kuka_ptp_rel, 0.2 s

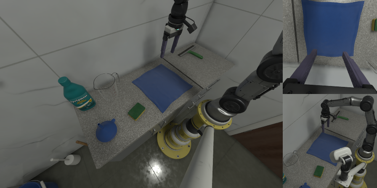R joints -9 4 11 94 0 69 9, 375 58 1066, 3 0 -100, -1 100 0, 68. Camera 58 459 1394, 45 -32 -83, -58 -82 0

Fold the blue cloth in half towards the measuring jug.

PTP_REL {A1 4.25, A2 2.78, A3 1.36, A4 -1.09, A5 0.05, A6 -4.52, A7 -4.77}
GRIP(60.9)
